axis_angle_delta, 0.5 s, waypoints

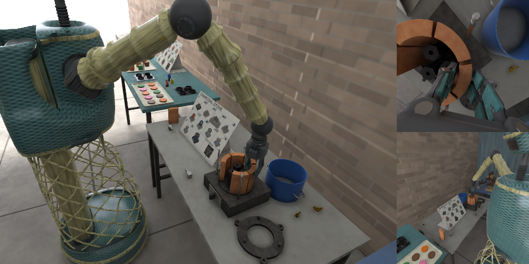R 629 -639 183, 0 0 -100, 50 -87 0, 36. Base. Camera 14 -1231 892, 41 73 -54, 88 -47 3

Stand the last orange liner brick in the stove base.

position: 0.0 3.1 8.2; rotation: 0.01 -0.05 1.00 5.2; gripper: 5.1
base: 0.0 0.0 0.0
